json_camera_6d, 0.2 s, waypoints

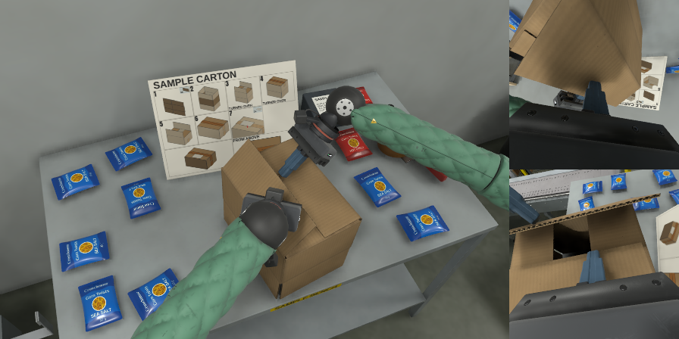R 73 5 1080, -63 71 32, -52 -69 51, 0. L 48 70 976, 17 -13 98, -97 -21 14, 0. Base. Camera 1110, 2 -60 -80
{"right": {"position": [0.073, 0.005, 1.080], "rotation": [-0.582, -0.149, -0.799, -0.517, -0.690, 0.506], "gripper": 0.000}, "left": {"position": [0.048, 0.070, 0.976], "rotation": [-0.183, 0.969, 0.165, -0.969, -0.206, 0.138], "gripper": 0.000}, "base": [0.000, 0.000, 0.000]}

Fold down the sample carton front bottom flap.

{"right": {"position": [0.072, 0.008, 1.085], "rotation": [-0.587, -0.146, -0.796, -0.517, -0.689, 0.508], "gripper": 0.000}, "left": {"position": [0.051, 0.074, 0.986], "rotation": [-0.184, 0.970, 0.157, -0.969, -0.206, 0.139], "gripper": 0.000}, "base": [0.000, 0.000, 0.000]}
